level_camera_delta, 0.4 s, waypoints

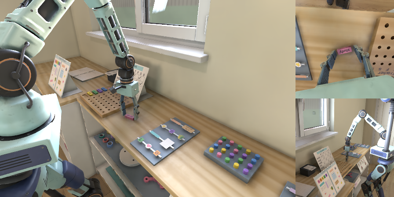R -105 491 743, 0 100 1, -85 0 52, 69. Base. Camera 1281, -1 48 88, 100 2 0

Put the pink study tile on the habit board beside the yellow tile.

R500500500500500500475 B500500500
